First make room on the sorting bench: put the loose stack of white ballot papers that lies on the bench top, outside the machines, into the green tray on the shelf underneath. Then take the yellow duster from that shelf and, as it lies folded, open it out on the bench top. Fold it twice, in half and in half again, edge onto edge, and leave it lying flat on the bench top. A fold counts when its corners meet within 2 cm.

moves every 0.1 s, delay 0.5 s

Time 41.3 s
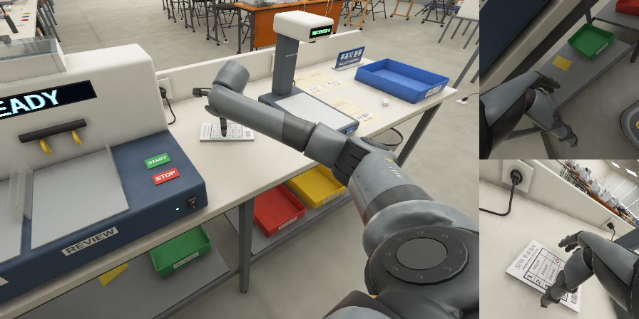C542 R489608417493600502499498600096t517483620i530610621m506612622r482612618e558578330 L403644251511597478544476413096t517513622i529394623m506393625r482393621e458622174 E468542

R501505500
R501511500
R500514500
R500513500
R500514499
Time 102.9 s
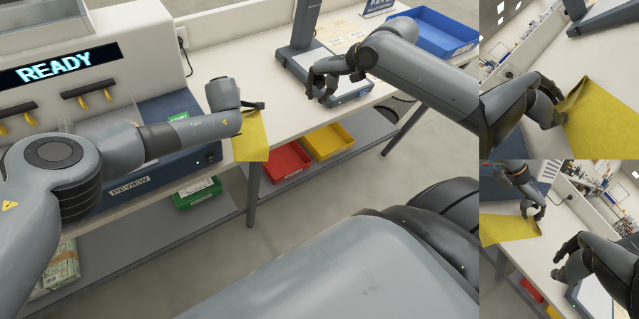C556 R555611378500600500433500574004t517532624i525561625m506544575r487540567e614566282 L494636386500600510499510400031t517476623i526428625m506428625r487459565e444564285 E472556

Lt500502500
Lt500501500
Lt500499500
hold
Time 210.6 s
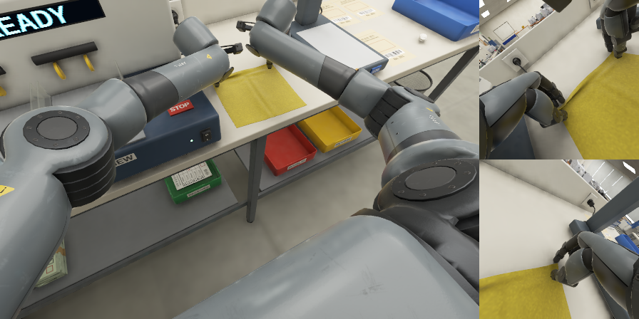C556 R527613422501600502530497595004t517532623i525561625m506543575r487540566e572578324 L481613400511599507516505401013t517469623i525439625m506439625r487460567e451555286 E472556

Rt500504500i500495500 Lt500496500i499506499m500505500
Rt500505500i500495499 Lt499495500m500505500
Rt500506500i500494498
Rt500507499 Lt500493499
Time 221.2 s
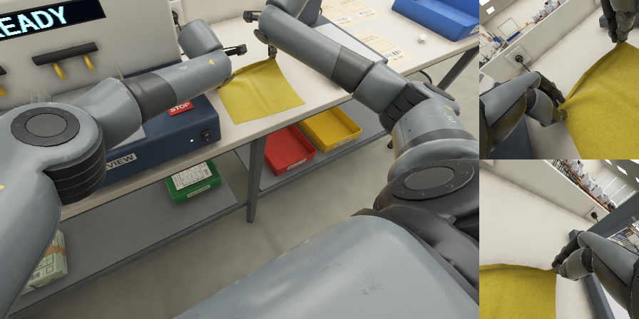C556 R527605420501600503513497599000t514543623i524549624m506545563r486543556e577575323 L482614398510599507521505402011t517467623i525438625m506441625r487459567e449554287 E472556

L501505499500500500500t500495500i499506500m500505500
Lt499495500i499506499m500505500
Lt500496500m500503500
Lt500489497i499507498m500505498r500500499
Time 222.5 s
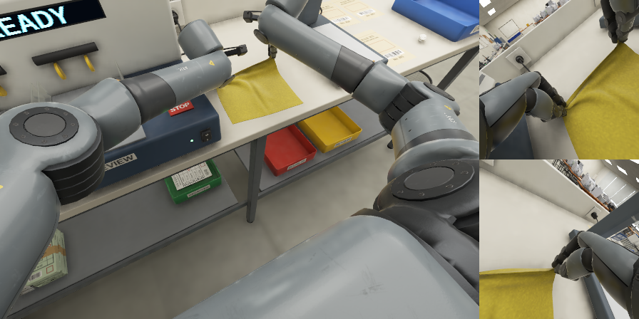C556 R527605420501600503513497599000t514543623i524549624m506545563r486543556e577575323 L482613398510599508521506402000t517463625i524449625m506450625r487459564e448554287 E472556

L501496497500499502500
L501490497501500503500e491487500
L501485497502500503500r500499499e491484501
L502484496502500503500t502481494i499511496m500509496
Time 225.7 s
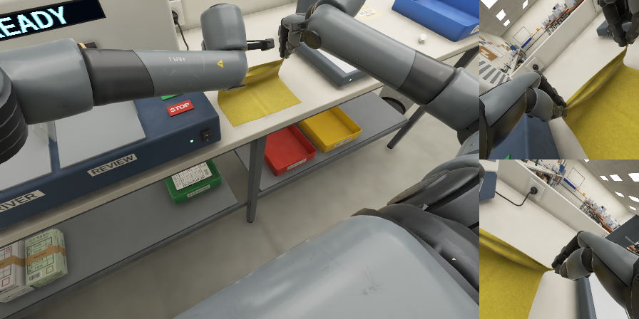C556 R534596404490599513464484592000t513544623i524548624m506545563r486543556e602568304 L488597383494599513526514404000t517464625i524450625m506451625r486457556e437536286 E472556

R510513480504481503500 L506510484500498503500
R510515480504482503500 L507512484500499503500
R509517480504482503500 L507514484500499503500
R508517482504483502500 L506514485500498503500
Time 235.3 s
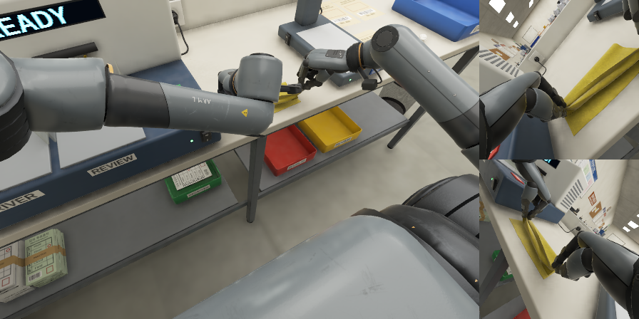C556 R543607382470594516417466543000t512544622i523547624m506545563r486543556e609578283 L495607365482598512530517406000t516464625i524451625m506451625r486457556e440534286 E472556

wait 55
R496493506 L497496505
R492486513 L495492509
R490484516 L493490511
R490485516 L493490512
R491486517 L494490513e502495499
R491487518 L494491513
R490490518 L493493513
R489491519 L492493514
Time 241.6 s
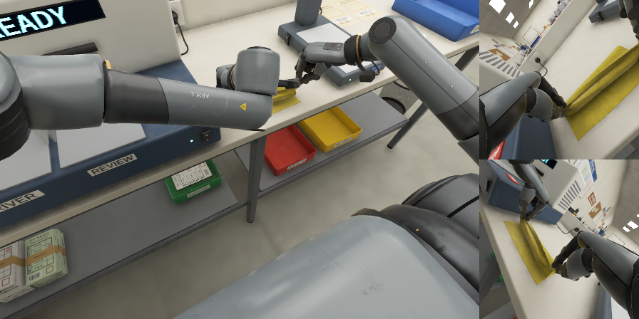C556 R541603385470594516417466543000t512544622i523547624m506545563r486543556e609577286 L494604368482598512530517406000t516464625i524451625m506451625r486457556e440534286 E472556

R488491520 L491493515
R489491519 L492494514
R494495511 L496496508
R498498503 L499499503
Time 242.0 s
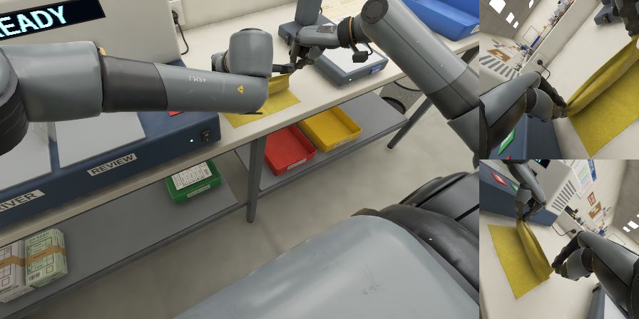C556 R537597393470594515416466543000t512544622i523547624m506545563r486543556e606574295 L491600373482598512530517406000t516464625i524451625m506451625r486457556e440532286 E472556

hold
L500500499
R500500500
hold
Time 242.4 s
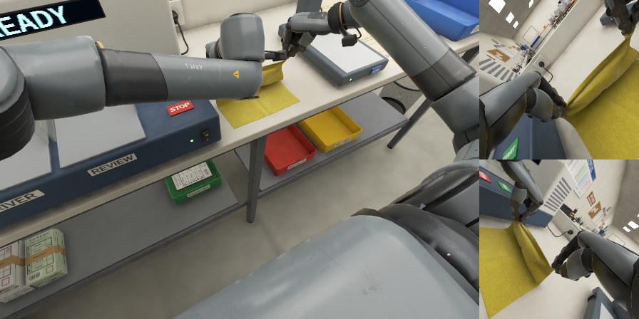C556 R533593401470594516416466543000t512544622i523547624m506545563r486543556e601573303 L488598379482598512530517406000t516464625i524451625m506451625r486457556e441533286 E472556

hold
hold
hold
hold
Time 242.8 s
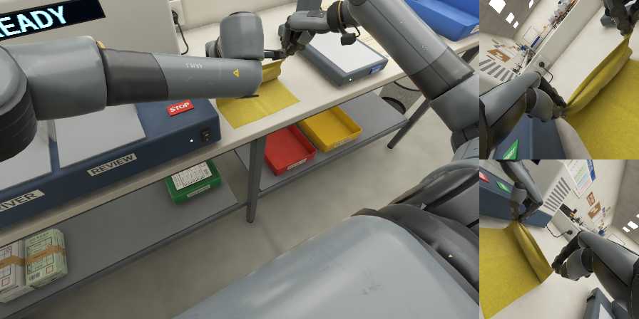C556 R533593401470594516417466543000t512544622i523547624m506545563r486543556e600573304 L488598380482598512530517406000t516464625i524451625m506451625r486457556e441534286 E472556

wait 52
R500501499 L500500499
R503505494 L502504495
R506510489 L504508492
R506512487e509502486 L505510490
R507512487e509501486 L506511489
R507512487 L505511489
R506512487 L505511490
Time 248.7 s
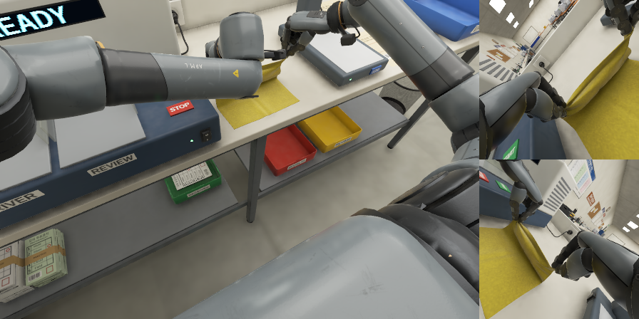C556 R533594401470594516417466543000t512544622i523547624m506545563r486543556e600573304 L488598379482598512530517406000t516464625i524451625m506451625r486457556e441534286 E472556

R506513487 L505511490e501500500
R506512487 L506510490
R504507492 L503506494
R501502497 L501502497
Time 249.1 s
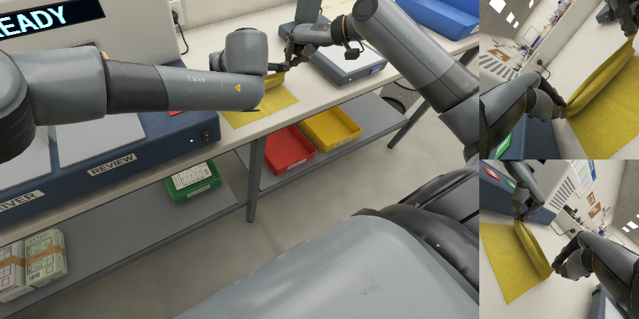C556 R536599395470594516417466543000t512544622i523547624m506545563r486543556e604574298 L490602375482598512530517406000t516464625i524451625m506451625r486457556e441535286 E472556

hold
hold
hold
hold
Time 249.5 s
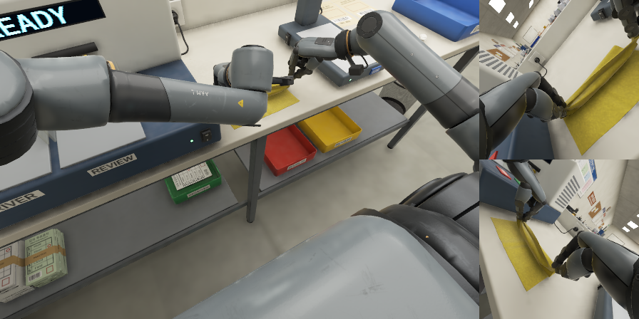C556 R538604390470594516417466543000t512544622i523547624m506545563r486543556e606576292 L492607371482598513530518406000t516464625i524451625m506451625r486457556e441535286 E472556

hold
hold
hold
hold
hold
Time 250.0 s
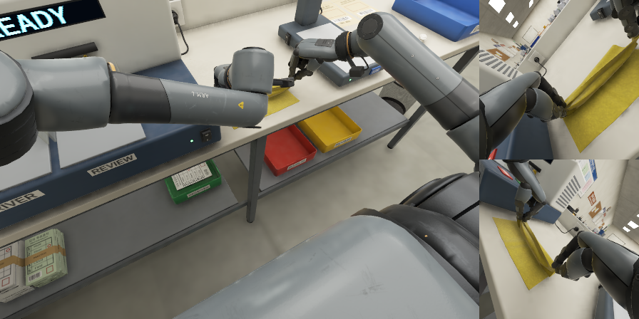C556 R538605390470594516417466543000t512544622i523547624m506545563r486543556e606576292 L493607371482598512530517406000t516464625i524451625m506451625r486457556e441535286 E472556

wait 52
R503504495501500502500 L501502496
R505508490502500503500 L503504493
R506509488502500504500 L504505491
R506509488502500504500 L505505490
R506510488502500504500 L504506490
R506510488502500504500t506512496 L504506491
R506510488502500504500 L504506491
R506509490502500504500 L504506491
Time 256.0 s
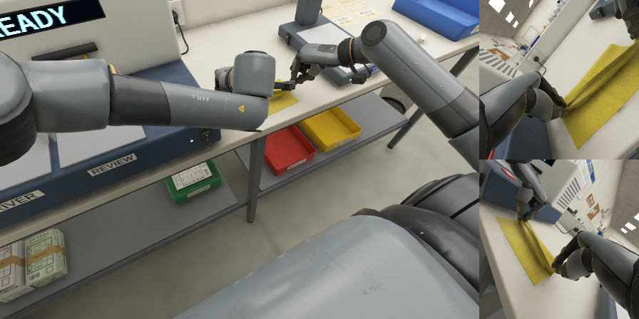C556 R540607387467593517418463543000t512544622i523547624m506545563r486543556e607578289 L493608369482598512530518406000t516464625i524451625m506451625r486457556e441536286 E472556

R504506494501500503500 L502504494
hold
hold
hold
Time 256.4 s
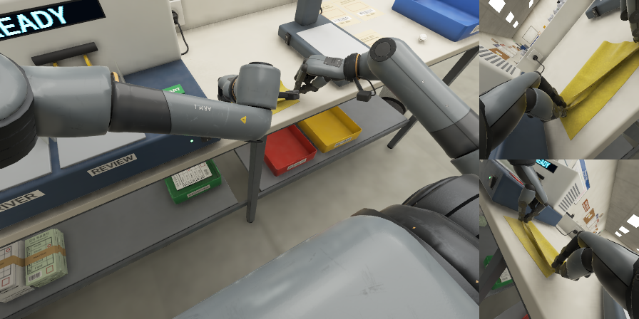C556 R542611382461590521420456542000t512544622i523547624m506545563r486543556e608584281 L495611365482598512530518406000t516464625i524451625m506451625r486457556e440536286 E472556

L500499500
hold
hold
L500500499
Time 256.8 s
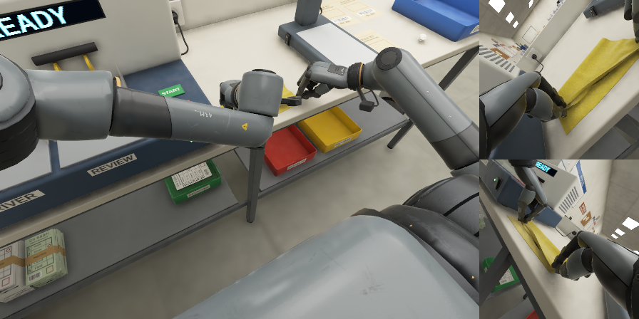C556 R543613380458588522422453541000t512544622i523547624m506545563r486543556e607587277 L496612363482598513530518406000t516464625i524451625m506451625r486457556e440537287 E472556

L500500498497500499500t501487496i500503499m500503498r500500501
L500499498495500497500t501498498i501493501m500492499r500501505
L501499498494500497500t501509499i502483501m500483500r500503507
L501500497494500497500t500513499i502482501m500483500r500501506e498497499
L501500497494500497500t500513500i502484499m500486500r500500506
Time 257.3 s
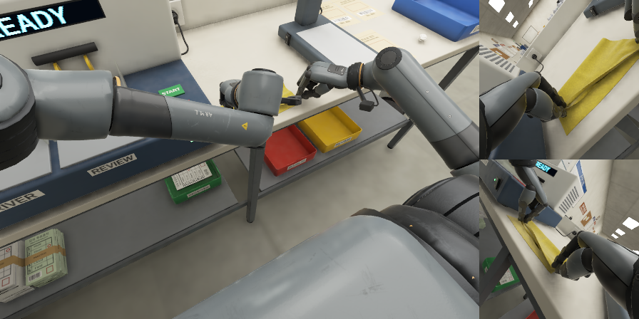C556 R543613380458588522422453541000t512544622i523547624m506545563r486543556e607587277 L496612363482598512530518406000t516464625i524451625m506451625r486457556e440537287 E472556

L501499497494501497500i501492499r500500504
L500499497493500496500t500502500r500501503
L500499497494500497500
L500500498496500498500
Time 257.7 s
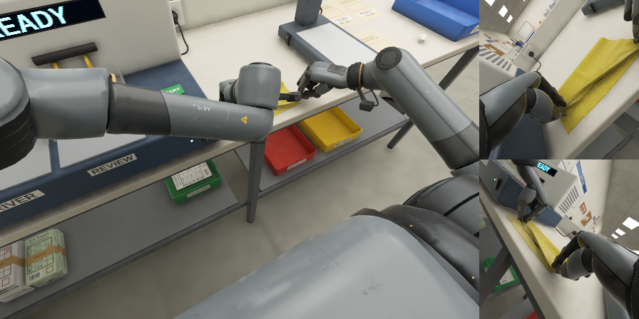C556 R543613380459588522422453541000t512544622i523547624m506545563r486543556e607587277 L496612362485599506530511405003t517464624i524445626m506444625r487459560e439537286 E472556

R500500499 L500500499
hold
hold
hold
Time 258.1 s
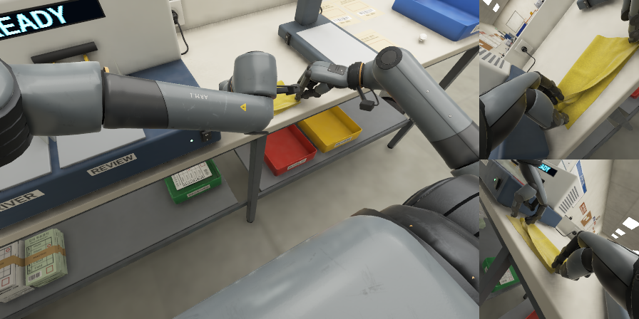C556 R543613380459588522422453541000t512544622i523547624m506545563r486543556e607587277 L497612360490599497530500405030t517477624i526430625m506430625r487460566e438536286 E472556

hold
hold
L501497498
L502493497
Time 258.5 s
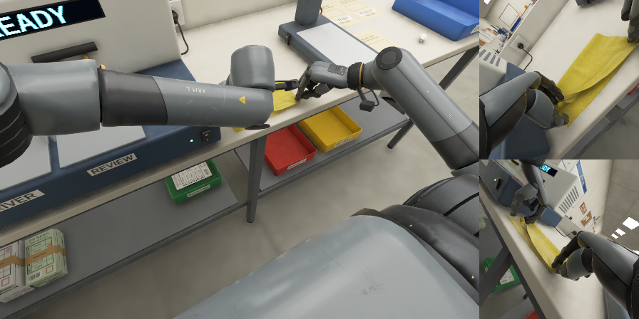C556 R543613380459588522422453541000t512544622i523547624m506545563r486543556e607587277 L497612360491599493530496405030t517476624i526430625m506430625r487460567e438537286 E472556

L502489496
L503487495
L503486494
L502486495
L501491497
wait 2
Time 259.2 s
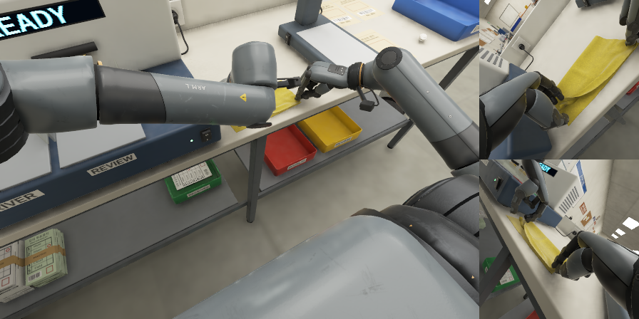C556 R543613380459588522422453541000t512544622i523547624m506545563r486543556e607587277 L498609358491599493530496405030t517476624i526430625m506430625r487460567e437535286 E472556

hold
hold
R500499499499500498500t506511496
R500498499498500495500t505504498i500497498m500500503r500499502
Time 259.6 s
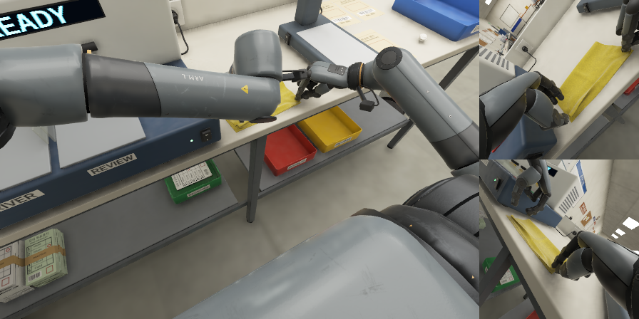C556 R543613380459588522422453541000t512544622i523547624m506545563r486543556e607587277 L499604357491599494530496405030t517476624i526430625m506430625r487460567e436533286 E472556

R500498498497500494500t504490501i501512502m500500506r500499505
R501498498497500494500t503481501i502520502m500499510r500498509
R502498498497500494500t505479501i502522501r500499508
R502497499496500493500i501514500m500500505e506483507
R502497499496500493500t501494500i500505500r500500502
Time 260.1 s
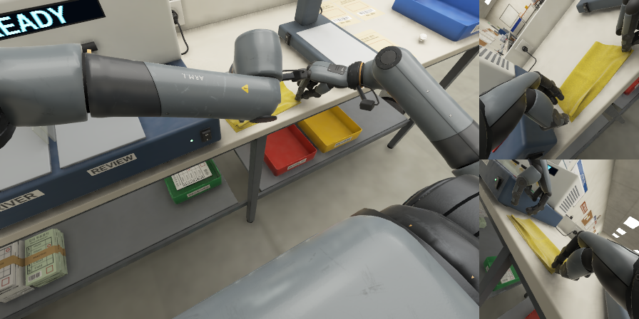C556 R544613380460589521421455541000t512544622i523547624m506545563r486543556e607586277 L499604357491599493530496405030t517476624i526430625m506430625r487460567e436533286 E472556

R503496499497500493500m500500501
R503488499497500494500t500500501
R504479500497500494500
R504474500497500494500t500501500
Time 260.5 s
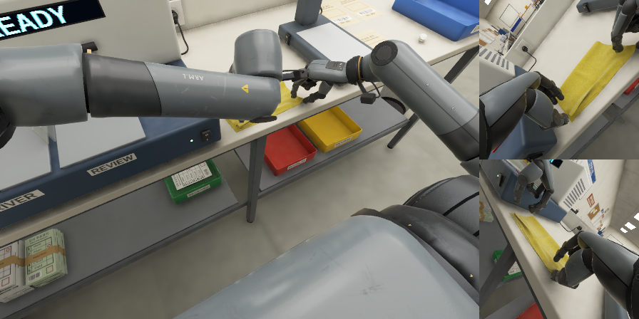C556 R544612379469594517417465543012t516526623i525567625m506544573r487540565e609581279 L499604357491599493530496405030t517476624i526430625m506430625r487460567e436533286 E472556

R503475500497499494500
R502484500
R501495500499500499500
hold
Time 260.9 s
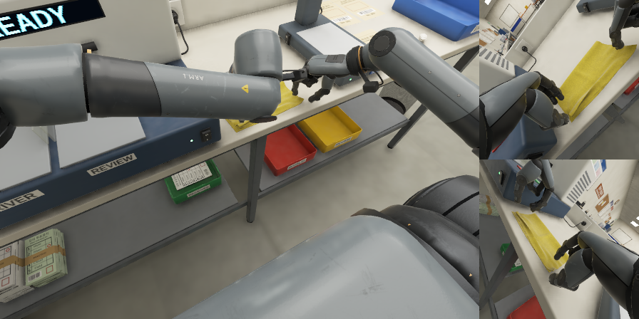C556 R546608378478597512414475545017t517523624i526569625m506544575r487540566e611574282 L499604356491599493530496405030t517476624i526430625m506430625r487460567e436533285 E472556

hold
L500502502501498499500t500502500i500498500m500499500
L500504505502496498500t500507500i501493500m500493500
L500506507502495498500t500511500i501489500m500489500e505502501
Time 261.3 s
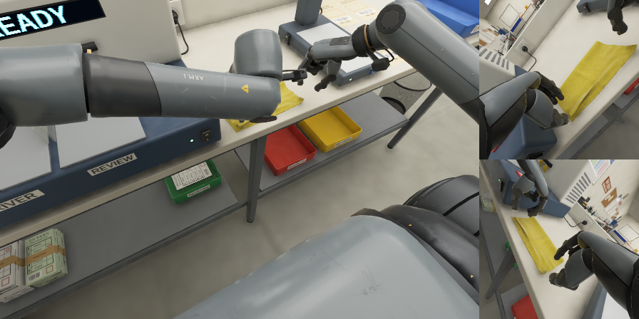C556 R547600378485598508412482545016t517523624i526569625m506544575r487540566e612568285 L499604357491599493530496405030t517476624i526430625m506430625r487460567e437533286 E472556

L500506507502495498500m500491500
L500505506502496498500
L499505506502496498500
L499505506502495498500
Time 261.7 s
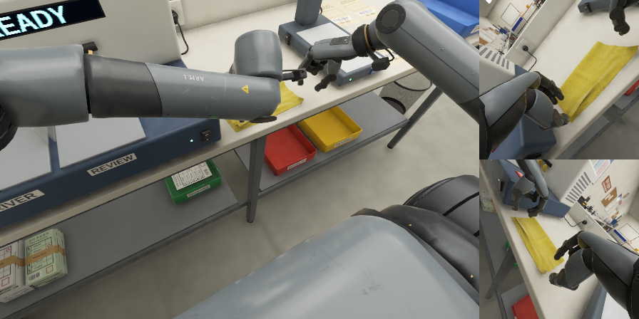C556 R547600378485598508413483545016t517523624i526569625m506544575r487540566e612568285 L499604357493600494532497405032t517477624i526429625m506429625r487460567e437533286 E472556

L499505506502495498500
L500506506502495498500
L500505506502496498500
L500503504
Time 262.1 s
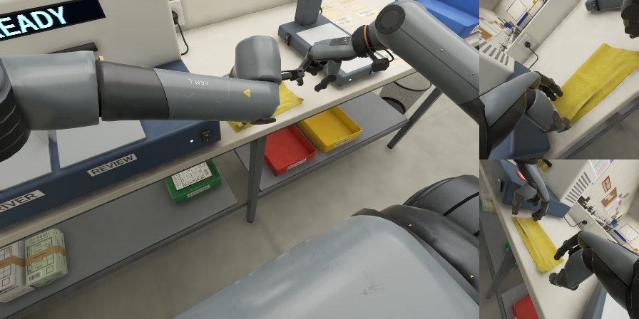C556 R547600378485598508413483545016t517523624i526569625m506544575r487540566e612568285 L499607360496600496538498408052t517487624i527419625m506419625r487460567e438535286 E472556

L499501502501499499500
hold
hold
L503503499502500501500
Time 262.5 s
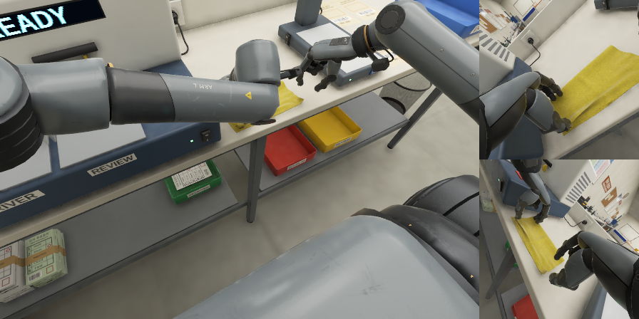C556 R547600378485598508413483545016t517523624i526569625m506544575r487540566e612568285 L499610363499600499545499411052t517487624i527419625m506419625r487460567e440537287 E472556

L506507499503500502500
L505509500503500502500
L502508500
L500505500500500500500
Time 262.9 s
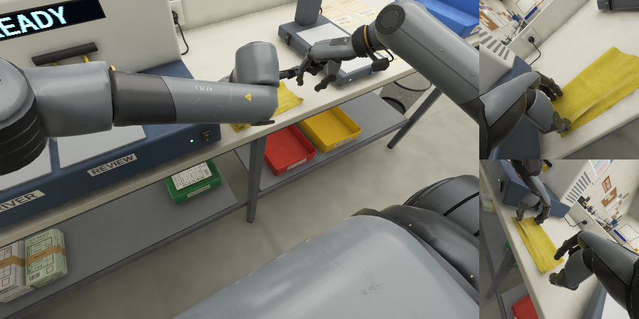C556 R547600378485598508413483545016t517523624i526569625m506544575r487540566e612568285 L499610364500600500546500411052t517487624i527419625m506419625r487460567e440538287 E472556

hold
hold
hold
L500502500499500499500
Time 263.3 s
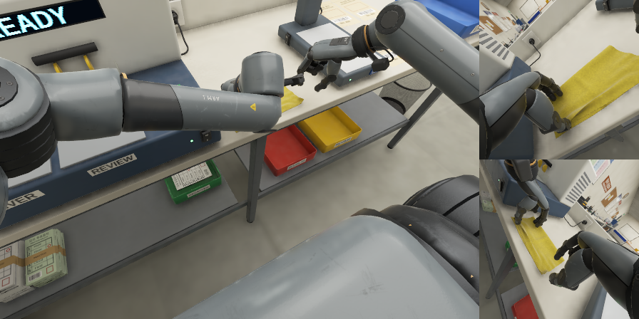C556 R547600378485598508413483545016t517523624i526569625m506544575r487540566e612568285 L500613364498600504546504412052t517487624i527419625m506419625r487460567e442540287 E472556

L500503500498500499500
hold
Lt501500500
hold
hold
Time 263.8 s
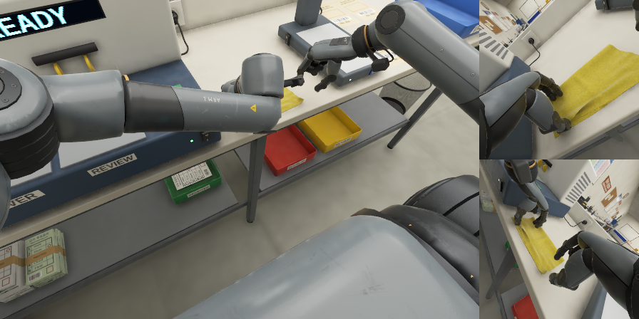C556 R547600378485598508413483545016t517523624i526569625m506544575r487540566e612568285 L501613364498600503546504411052t516487624i527419625m506419625r487460567e442540287 E472556

L499502501t501506500i500495500m500495500
L498502502t501508500i501494500m500493500
L498502502t501508500m500495500
L499502502t501507500
hold
